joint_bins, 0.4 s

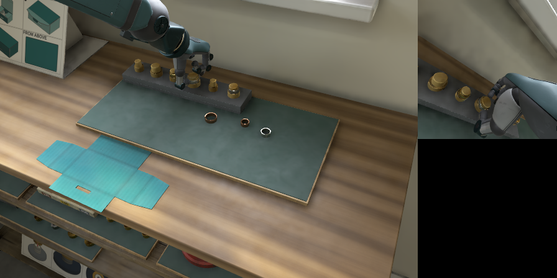R joints 4 39 93 11 0, 704 -30 45, 0 0 -100, 100 -7 0, 21, tips 17 21 107, 17 70 108, 7 44 67. Torso joints 480. Camera 170 -525 584, 53 46 -71, 62 -79 -5

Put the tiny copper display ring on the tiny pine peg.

148 122 130 133 128 55 128 129 127 128 128 128 128 127 133 128
